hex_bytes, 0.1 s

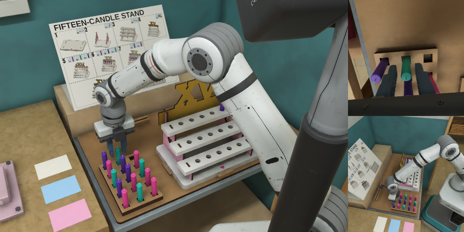R -170 731 768, 0 100 1, 88 0 48, 29. Base. Camera 1609, 1 61 79, 100 -1 0

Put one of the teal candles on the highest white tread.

800800800800800800FC2800800800
